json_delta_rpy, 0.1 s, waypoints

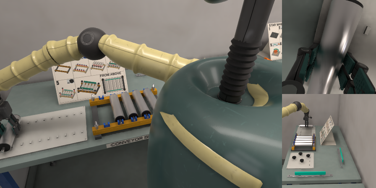R 870 267 34, 0 0 -100, -54 -84 0, 49. Base. Camera -18 331 659, 55 -62 -56, -75 -66 -2

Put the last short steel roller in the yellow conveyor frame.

{"arm": {"position": {"x": -0.7, "y": -0.3, "z": 1.6}, "rotation": {"roll": -0.2, "pitch": -0.2, "yaw": -0.8}, "grip": 0.35}, "base": {"forward": -0.5, "left": 0.0, "turn_left": 0.0}}
